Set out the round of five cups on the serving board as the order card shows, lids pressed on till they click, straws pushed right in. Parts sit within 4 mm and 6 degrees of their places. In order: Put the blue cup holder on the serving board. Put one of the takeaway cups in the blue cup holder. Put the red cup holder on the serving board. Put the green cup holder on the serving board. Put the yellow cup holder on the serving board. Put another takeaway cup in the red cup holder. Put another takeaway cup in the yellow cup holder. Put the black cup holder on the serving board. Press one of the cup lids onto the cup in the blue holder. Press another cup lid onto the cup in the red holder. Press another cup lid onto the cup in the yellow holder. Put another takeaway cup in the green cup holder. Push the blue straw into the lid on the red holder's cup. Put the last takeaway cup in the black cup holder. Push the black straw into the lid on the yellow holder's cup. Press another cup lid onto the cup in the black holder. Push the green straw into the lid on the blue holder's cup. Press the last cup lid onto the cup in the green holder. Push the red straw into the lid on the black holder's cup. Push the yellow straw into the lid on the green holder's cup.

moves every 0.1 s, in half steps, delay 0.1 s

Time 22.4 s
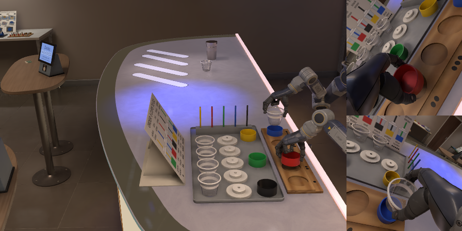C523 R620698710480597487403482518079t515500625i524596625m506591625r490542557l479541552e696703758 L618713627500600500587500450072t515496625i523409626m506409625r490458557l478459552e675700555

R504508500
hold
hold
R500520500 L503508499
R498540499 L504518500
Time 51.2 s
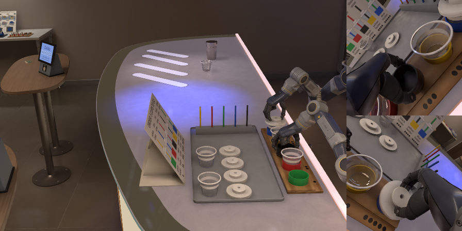C523 R619703711499600500400499490045t514511624i523571625m506571625r490542557l479541552e688698760 L620716654500600501594501465075t515495625i524401626m506408625r490458557l478459552e657699574

R501516498 L497514501
R503506499 L497512501
R503500499 L500508500
L503502499
hold
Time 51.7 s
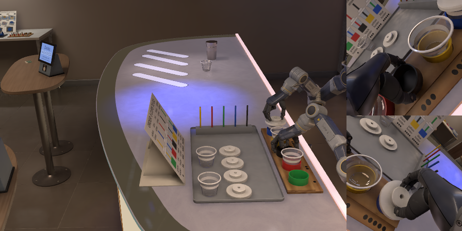C523 R619702711500600500400500490046t514510624i524571625m506571625r490542557l479541552e687697761 L619719654500600501594500465076t516495625i524401626m506408625r490458557l478459552e658700574

hold
hold
R504500497t500505500i500498500m500497500 L503498499t499497500m500503500
R503498499t499500500i500499500m500499500 Lt500501500m500501500
R503496499t500498500i500501500m500501500 L503496499t500502500i500498500m500499500
R504494497t500497500i500503500m500503500 L503492499t500503500i500497499m500497500
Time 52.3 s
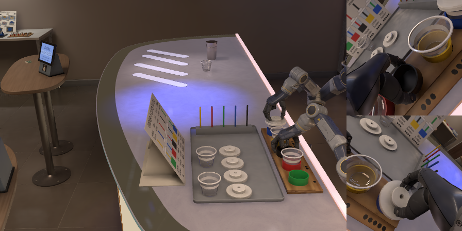C523 R619702711500600500400500490049t514508624i524572626m506572626r490542557l479541552e687697761 L619719654500600501594500465078t515497625i524400626m506407625r490458557l478459552e658700574

R504482497t500497500i500504500m500504500 L503472499t500503500i500497499m500496500
R501466498t500494500i500512500m500512500r500499502l500500502e478474511 L501454498t500510500i500497499m500492500r500500502l500500501e475474505
R492456494t501492500i500515500m500516500l500499502e462462512 L488450494500498500500t500510500i500497499m500493500r500502503l501502503e471468503
R480454486500498500500t501496500r500498506l501497503 L471456490i500497499r500501506l500501503
R461470471500496500500t501501500r500499505l501498503 L445472481500496500500i500500501l501502503
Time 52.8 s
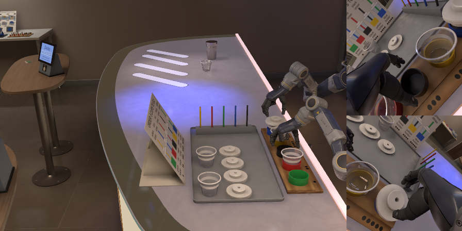C523 R617693709500600500401500489073t515500624i524588626m506588626r490541560l479539555e679690762 L616708653500600501594500466096t515508624i524396625m506398626r490460561l478460554e653694575

R440492458500496500500r500500504l501499503 L422488472500492500500i500502501r500500504l501502503
R427512449500496500500r500500502l500500502 L412500466500492500500l501501503
R422526447500494500500t500501500r500500502l500500502 L407506466500492500500m501500500r500500502e492482489
R422532447501494503500r500500502 L408510464502492501500e490480493
R423534448501494503500 L410510461501492503500l500500501e492484498
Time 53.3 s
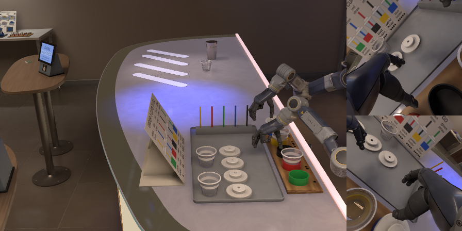C523 R596697696501600500401501485072t515503624i524590626m506590626r490540565l479538558e663685754 L592708645501600501596499473095t515508624i524398625m506398626r490460566l479461558e650689573

R423534448499494502500l500501501 L414510456499492502500l500500501e491486500
R422536447499494502500 L417510451499492502500l500500501e491484500
R419536447501494503500 L421512444499492502500e493486496
R419534447500494504500 L425512435501492503500e494486495
R422534447498494504500 L433510428501490503500
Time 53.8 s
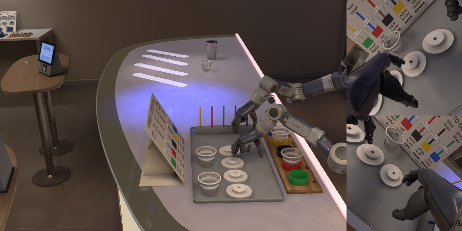C523 R574707681501600500402501479072t515503624i524590626m506590626r490541566l479539559e651682740 L568712630501600500598499480095t515508624i524398625m507398626r490460566l479461559e648684572

R425532448499496502500 L441508427499492502500
R436528458501496503500 L454508436499494502500
R451522468501496503500e475482456 L470506449499494502500
R476510485 L487502473
R495502497 L499498493
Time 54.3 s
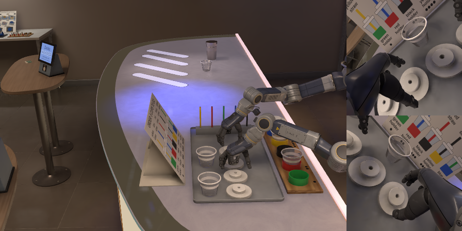C523 R558714671501600501403501475072t515503624i524590626m506590626r490541566l479539559e643678727 L557714615501600500599499486095t515508624i524398625m507398626r490460566l479461559e647682571

hold
hold
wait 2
L502500501
R504500502
hold
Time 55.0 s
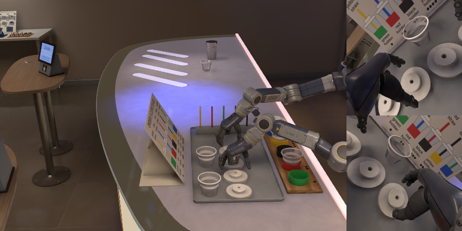C523 R558714671500600500403500475072t515503624i524590626m506590626r490541566l479539559e643678727 L557714615500600500599500486095t515508624i524398625m507398626r490460566l479461559e647682571

hold
R502498501 L502498501
hold
R502508501t500505500i500496500m500495500 L504508502t500491500i500507500m500508500
R504526502497500501500 L504526502t500488500i500510500m500511500
R503536504t500505500i500496500m500495500 L504536502t500489500i500510500m500511500
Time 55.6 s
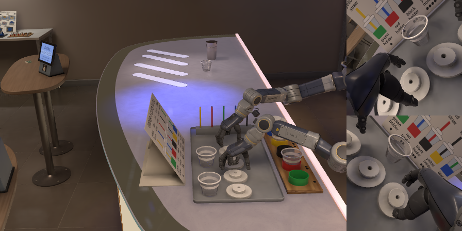C523 R558717671500600500403500475065t515507624i524587626m506586626r490541566l479539559e644680727 L557717615500600500599500486080t515500625i524405626m507405626r490460566l479461559e648684571

R501532503500500500500t500505500i500496500m500495500 L502532501t500489500i500510500m500512500
R502520501i500496500m500495500 L502520501t499487500i500510500m500512500
R503508499t500504500i500496500m500495500 L504510500t500488500i500509500m500512500
Rt500504500i500495500m500495500 Lt500490500i500510500m500512500
R504500500t500504500i500495500m500494500 Lt500503500i500511500m500512500
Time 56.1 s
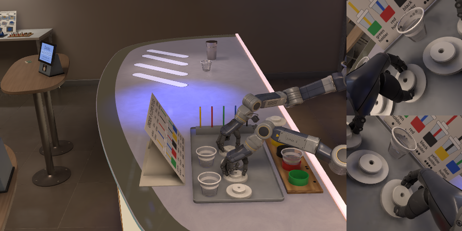C523 R558722671500600500403500475052t515513624i524580626m506579626r490541566l479539559e645682727 L557722615500600500599500486050t515486625i524420626m507422626r490460566l479461559e649686572

Rt500504500i500495500m500494500 Li500513499m500500499
Rt500499500i500494500m500500499 L502502501500500500500t500496499i500499499m500501499
R504484502i500494500 L504486500t501488499i500497499m500501499r500500497l500499498
R508458502t500504499i499498499m500497499 L509458500l501500497e493478492
R521436504t500511499i499498499m500495499r500500497l500500498 L521434504i499502500m499505499r500500497l501500497
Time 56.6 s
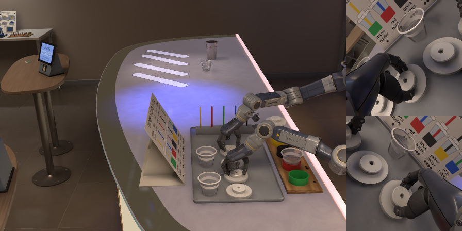C523 R558718672500600500403500475049t515512624i524575626m506576625r490541566l479539559e644681728 L557718615500600500599500486047t515485624i524423625m507423625r490460564l479461557e649684571

R544430507l501500497 L543428508r500500497l501500498
R564436510t501508500i500497500m500496500r500500497e510490537 L563436512t500493499m500506499r500500497l500500498
R579448513r500500497l501501498e518498543 L579448513500502500500i500503500r500500497l500500498
R588460516l500500498e524508541 L588460516
R593468516i500496499m500496499r500500497l500500498e527512540 L592468518r500499498l500499498
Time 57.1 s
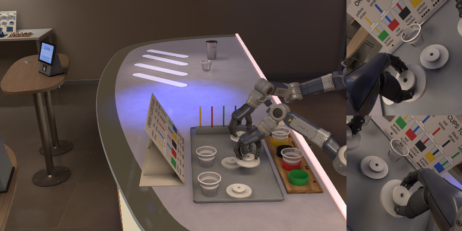C523 R576702675499600499403499475046t515514624i524575626m506575625r491541561l479540556e649680738 L575702619499600500599501485046t516485624i523424626m506424625r490460560l479461554e652684564

R593472516e527512536 L595472517
R593474516t500507499r499501498l500501498e527510532 L595472517
R595472517e526508529 L595472517t499493500r499499499l500499499
R595472517e522506527 L596472518499502497500
R593478516r500501499l500501499e521506524 L594476519
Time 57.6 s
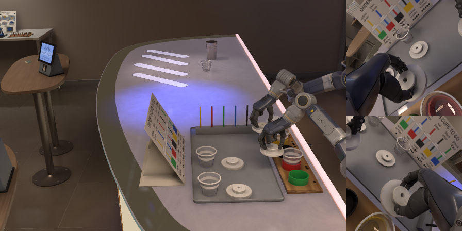C523 R601694679499600499403499475045t515515624i524575625m506575625r490541559l478541553e656683748 L601694623499600500599501484045t515484625i523425626m507425625r490458558l478459552e656687561

R591482515 L590482517501502498500e502496496
R577496512 L576496514e504486484
R555514508 L554514509e508490484
R532518503 L531518505e509502491
L513510502
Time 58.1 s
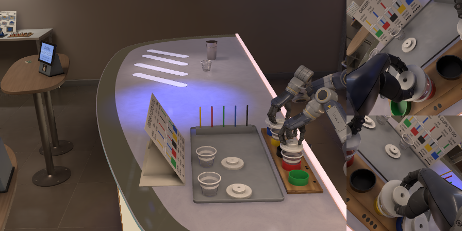C523 R619694682499600499403499475044t515515624i524575625m506575625r490542558l478541552e663687752 L618694627499600500599501484044t515484625i523425626m507425625r490458558l478459552e658686557

R503502499
L502500501
Lt500492499i500503500m500507499r500499499
R504508500502500501500t500507500i499496500m500495499r500501499 L504508500
R502528501508500502500 L504526500
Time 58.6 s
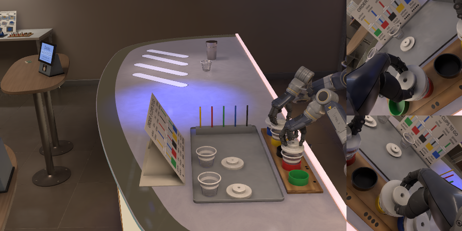C523 R619696682500600500403500475044t515515624i524574625m506574625r490542558l478541552e663687752 L618696627500600500599500484043t515484625i524426626m507425626r490458557l478459552e659686557

R500534500510500503500 L504532502
R500526500 L502524501
R502518501 L502520501
R504518502 L503520499
R503518499 L505524498
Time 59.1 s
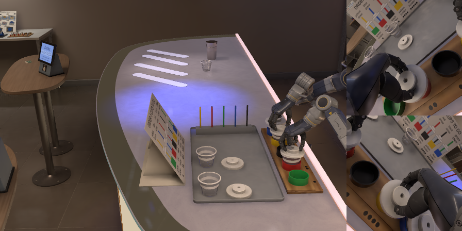C523 R619702683498600504403499475046t515513625i524574625m506574625r490543557l478541552e666690752 L618701627498600501599502484046t515487625i524426626m507426625r490458557l478459552e663691557

R501524498 L503530499t501489499i500503499m500505499
R500526500 L499532497
hold
R500520500 L500518500
R500510500 L500508500
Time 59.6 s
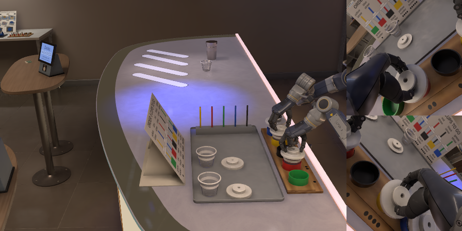C523 R619702683498600504403499475046t514513624i524574625m506575625r490543557l478541552e666691752 L618702627499600501599501484047t515486624i524425625m507425625r490458557l478459552e663692557

R502504501 L502502501
hold
hold
hold
R503502499t500505500i500498500m500498500 L502500501t500495500i500502500m500503500
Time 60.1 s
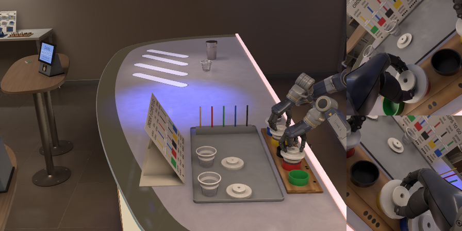C523 R619702683498600504403499475047t515513625i524574625m506575625r490543557l478541552e666691752 L618702627500600500599500484047t515487624i524425625m507425625r490458557l478459552e663691557

R503500499t500499500i500499500m500499500 L500498500t500501500i500501500m500501500
R502498501t500498500i500501500m500501500 Lt500502500i500499500m500499500
R503496499t500497500i500503500m500503500 L503494499t500502500i500497500m500497500
R503482499t500497500i500504500m500504500 L504480500t500503500i500495500m500496500
R502468501t500494500i500510500m500510500r500500502l500500502 L500468500t500507500i500490500m500491500r500500502l500500502e480476499
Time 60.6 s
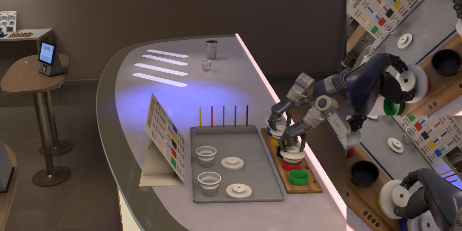C523 R619701682499600504403500475053t515509625i524577626m506578626r490543557l478541552e664690752 L618700627500600500599500484053t515490625i524422625m507422625r490458557l478459552e662690557

R494466508t500487500i500517500m500517500r500498504l501498503 L480466490499498502500t500514500i500483500m500483500r500502503l500500503
R485468517500502500500t500481499i500523500m500522500r500500504l500499502 L455472479501494503500t500519499i499478500m500477500r500503504l500501503
R471472530499506502500t501484498m500520500r500498505l501498503e499478515 L429484468504490505500t500516498m500480500r500502504l501502504
R457476541499506502500i500509498r500499505l501498503 L410496461506486505500t500508498i499492499r500501503
R451480547499506502500i500503499 L405504458505486507500i500497499r500500502l501501504
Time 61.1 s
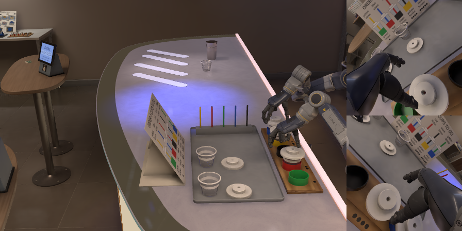C523 R612692689498600504402499478096t515488623i524602626m506605626r490540564l479539557e662684754 L603695620497600502600503491096t515512623i524397625m507394626r490461563l479461557e659686556

R450484549498508504500l500500502 L406508456504486506500r500500502l500500502e500494496
R450488551498510504500i500504499 L404510455504486506500r500500502e494488499
R449488552496508503500 L404508455505486507500l500500501e490492506
R450488551498508504500l500501501 L403508457504486509500r500499501e486492511
R450486551498508504500 L403508457504486509500r500499501e481488515
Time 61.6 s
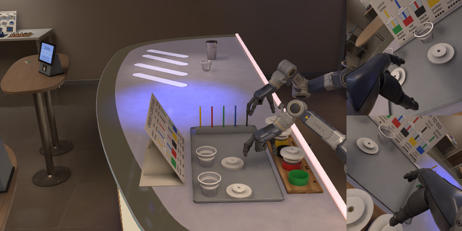C523 R597689703496600502401497486096t515487623i524606624m506606626r490541566l479539559e665682758 L575697608492599506600508504096t515512623i524396625m507393625r490460565l478461560e657683557

R450486551498508504500 L404508455504486509500e477486519
R450488551498508504500 L403510457504486509500e473482522
R450488551499508502500 L403508457505486507500
R449488548499508502500 L405508458505486507500
R450488546498508504500 L405508458504486509500
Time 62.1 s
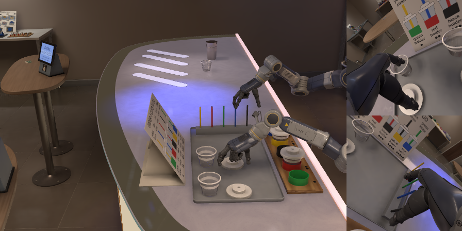C523 R582686717495600501400495494096t515487623i524606624m506606626r490541566l479539560e663678758 L547700596485599509598513518096t515512623i524396625m507393625r490460566l479461560e649677564

R454490546498508504500 L406508459503486508500
R465494538498506504500 L422506464503488508500
R475496528501506503500 L439504474502492505500
R488498514501504503500 L467500485500494504500
L493498496
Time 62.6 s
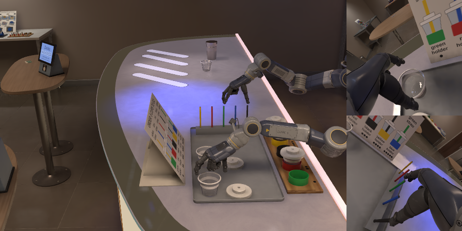C523 R572684726493600500400493499096t515487623i524606624m506606626r490541566l479539560e661675758 L527702588481598510595516527096t515512623i524396625m507393625r490460566l479461560e640668576

hold
hold
hold
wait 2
R503498499i499500500m500498500
Ri497500500m499481498
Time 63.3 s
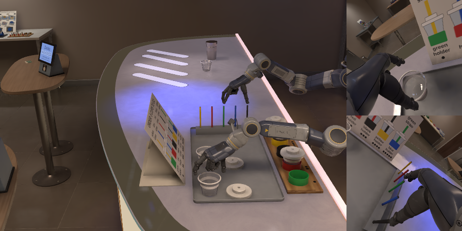C523 R572684726493600500400493499096t515487623i524606624m506606626r490541566l479539560e662676758 L527702588480597510595517527096t515512623i524396625m507393625r490460566l479461560e640668576

Ri494500500m498451483
Ri493500499m499447463
Rm501462457
Ri497500500m501486471
Rm501496488
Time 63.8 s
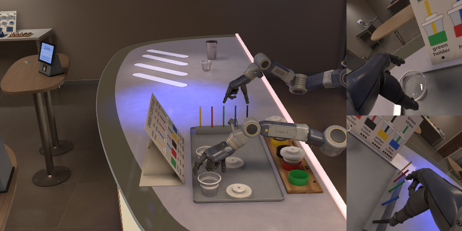C523 R572684726493600500400493499073t515487623i516606623m505545584r490541566l479539560e662676758 L527702588480597510595517527096t515512623i524396625m507393625r490460566l479461560e640668576

Rm501499494
Rm500500496
Rm500500497
hold
hold
hold
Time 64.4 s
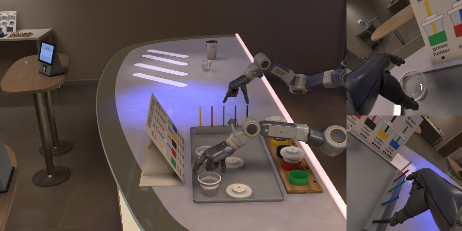C523 R572684726493600500400493499072t515487623i515605624m506543574r490541566l479539560e662676758 L527702588480597510595517527096t515512623i524396625m507393625r490460566l479461560e640668576

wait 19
R503502499t500505501i500496501 L503502499502500501500
R501504498t500512502i500489502 L503506499
R501506498t499512501i500487501 L504510497
R503508499t500513500i500487500 L503512499
R503514499t500511500i500489500e502502501 L504518500
R503520499t500512500i500488500 L504524500
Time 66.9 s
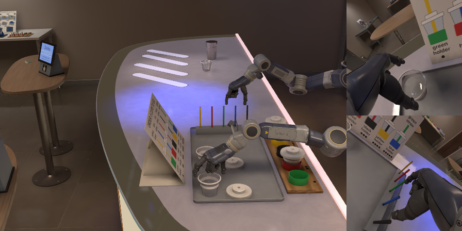C523 R572686726493600500400493499047t515504624i515588625m506543574r490541566l479539560e662677758 L527705588479597510595517527096t515512623i524396625m507393625r490460566l479461560e641670576

R503522499t500513500i500488500 L503528499
R503522499t500511500i500488500 L504530500
R502520501t500509500i500488500 L504526500
R503516499t500509500i500493500 L504520500
Rt500509500i500494500 L504510500
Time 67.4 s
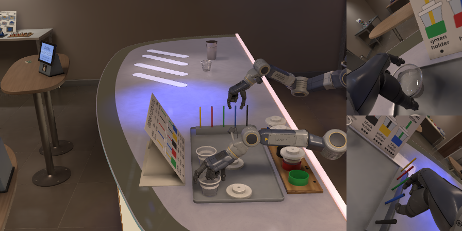C523 R572693726493600500400493499021t515520625i515570626m506543574r490541566l479539560e664680758 L527712587479597510595517527096t515512623i524396625m507393625r490460566l479461560e641673577

R503500499t500501499i500495499
Rt501505498i501490498m500500497r500500497l500500497 Li500498499
Rt500501500i500499500m500501500r500500501l500499500
Rt500505500i500498500m500500499r500500499l501500500 Li500497499
Rt500505499i500497499m500500497r500500497l501501498 Li500497499
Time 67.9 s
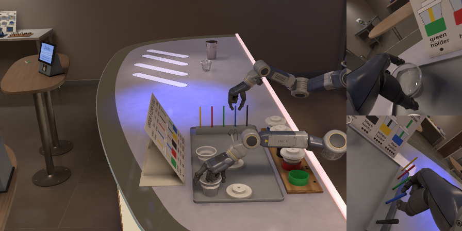C523 R572693726493600500400493499011t515527624i516563625m506544573r490540565l478539559e664681758 L527713587479597510595517527096t515512623i523397625m507393625r490460566l479461560e641673577

Rt500499500i500501500m500500501r500500501l500500501
R504496497t499499501i499504501 L504496500
Rr500500502l500500502
R503498499r500500501
hold
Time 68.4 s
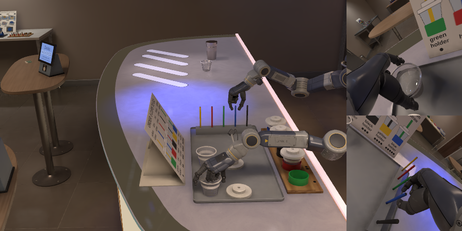C523 R572693726493600500400493499010t515529625i515565626m506544574r490540566l479539560e664681758 L527713588479597510595517527096t515512623i524394624m507393625r490460566l479461560e641673577

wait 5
Rt500502500i500499500 Lt500498501i500503501m499501500
Rt500506500i500495500 Lt500485502i500512501m499509500
R504500502 L504500500t500483502i500514501m500512500
R504502502t501505500i501494500 Lt500492501i500506500m500511500
Rt501505500i501494500 Lt500505500i500496500m500512500
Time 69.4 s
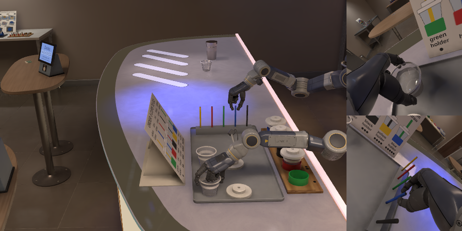C523 R572694726493600500400493499002t515535625i516560626m506544574r490540566l479539560e664681758 L527713588479597510595517527082t514501624i524403625m506405625r490460566l479461560e641674577

Rt500505500i501494500 Lt501501500i500500501m500503500
Rt500505500i501494500 Lt501491501i500507501m500498500r500500499l500500499
Rt500503498i500496498r500500499 Lt500485501i500509501m500498500r500500497l501500497
Rt501507497i501492496m500500497r500500497l500500498 Lt499490501m500501500
Rt501508497 Lr500500497l501499497
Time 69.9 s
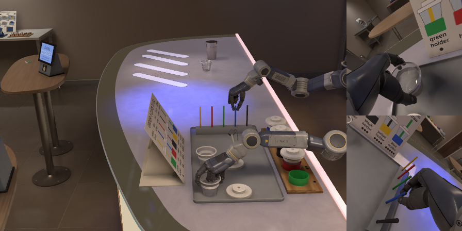C523 R572694726493600500400493499000t515537624i516556626m506544573r490540565l479539559e664681758 L527713588479597510595517527079t514499625i524402625m506407626r490460563l479461557e641674577

Rt501509498i501492498m500500497r500500497l501500497 Lt501496501r500500497l501500497
R503496499m500500497r500500497 L504494500i499507501l500500498
R503484499m500500497r500500497l501500498 L505474498t501495500r500500497l500500498
R503468499m500500497r500500497l500500498 L507454499e499478488
R503450499 L521446502
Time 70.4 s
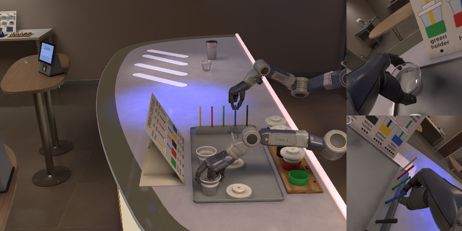C523 R572690726493600500400493499000t515538625i516556626m506544568r490540560l479540555e663679758 L528708588479597510595517527078t515499625i524403625m506408626r490460559l479461554e641672575

R505438496m500500497r500501498l500500498 L537448503500502500500r500499499l500499499
R510430485501498498500e478452500 L554458505
R516430468501496498500e477452497 L569470506
R528442440500492500500m500501499r499501499l500501499e478466491 L580484507r500499499l500499499
R540460417500488500500 L584494507501502498500
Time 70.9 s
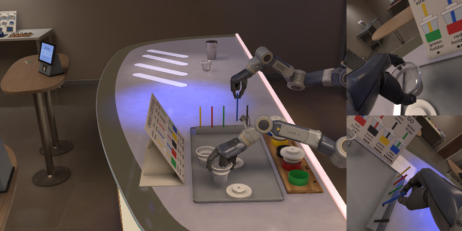C523 R576673718493600500400493496000t515538625i516556626m506544565r490541558l479540553e658668757 L543698589478597510595518527078t515498624i524403625m506408626r490459558l478459553e650677563

R546474405500486500500 L585500510
R548482401500486500500 L585502510501502498500
R548486401498486499500e473488473 L585502510
R548488401499486497500 L585502510501502498500
R549488399501486498500 L585502510e543526477
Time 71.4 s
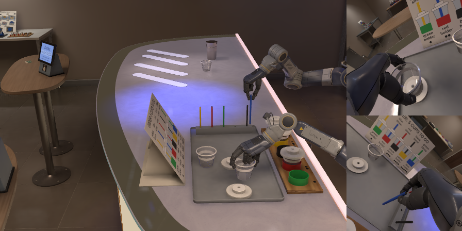C523 R588668691494600499402494482000t515538625i516556626m506545565r490542558l478541553e651665750 L566698592479597511595518525078t515498624i524403625m506408626r490458558l478459552e663688555

R549486399500486500500 L585502510499504497500
R550486402500486500500 L585502510
R550486402498486499500 L584502511
R547486403498486499500e466476442 L584500511500502500500e543526491
R547486403500486500500e469472437 L584500511e545522491
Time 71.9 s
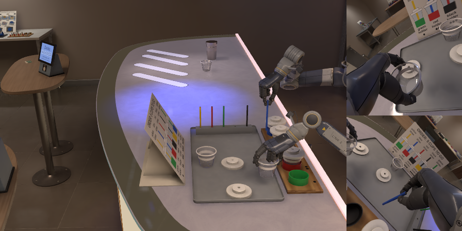C523 R602664663494600498405494470000t515538625i516556626m506545565r490542558l478541553e641660736 L589699595479597511595518523078t515498624i524403625m506408626r490458558l478459552e675696551

R548488401500486500500e472476432 L585502510501502498500e545524496
R548488401498486499500e475476426 L585502510e543524499
R550488402498486499500e481476423 L582502510499502497500e540524500
R548488406500486500500 L578500510e539522502
R541488420500488500500 L567500509e534518504
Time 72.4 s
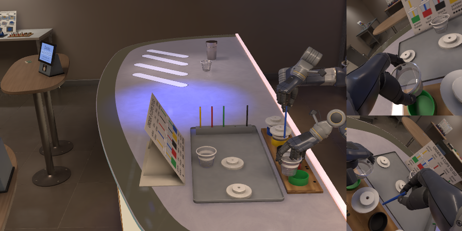C523 R615661635495600498410494457000t515538625i516556626m506545565r490542558l478541553e635653715 L612699597479597512596518522078t515498624i524403625m506408626r490458558l478459552e688703550

R531490439498492499500 L550500508501502498500e525512504
R518494469 L526500506
R506498492 L509500505
hold
hold
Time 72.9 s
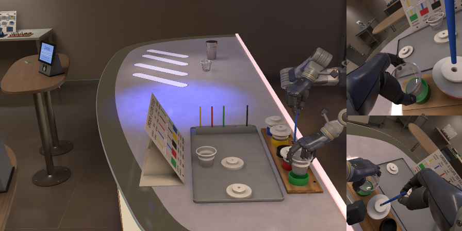C523 R619660626495600497411494454000t515538625i516556626m506545565r490542558l478541553e635651707 L618699598480597512596517522078t515498624i524403625m506408626r490458558l478459552e692705551

hold
hold
R503498504
hold
R502500505
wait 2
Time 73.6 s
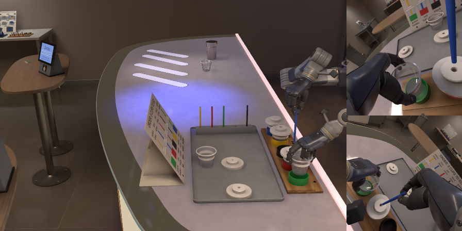C523 R619660627495600497411494454000t515538625i516556626m506545565r490542558l478541553e635651708 L618699598480597512596517521078t515498624i524403625m506408626r490458558l478459552e692705551

R504498502
R504508502499498502500 L502510501
R503524504 L501528503
R502532505499500502500 L501538503
R503528504 L501538503
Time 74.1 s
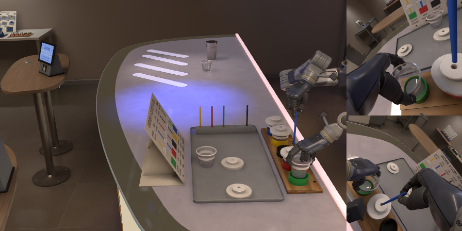C523 R619665627494600496412493453000t515538625i516556626m506545565r490542558l478541553e635654709 L618704598480597512596517521078t515498624i524403625m506408626r490458558l478459552e697708554

R504524502 L501534503e531516514
R504516502 L504526502
R502508501 L504514502
L502504501
R503500504
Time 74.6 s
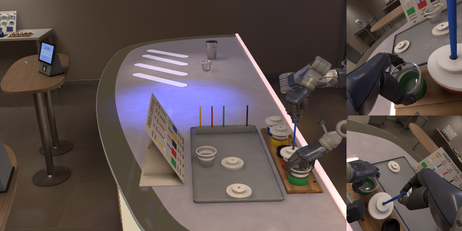C523 R619669627494600496412493453000t515538625i516556626m506545565r490542558l478541553e635657710 L618710598480597512596517521078t515498624i524403625m506408626r490458558l478459552e703711556

hold
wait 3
L501502503
hold
hold
R502520501
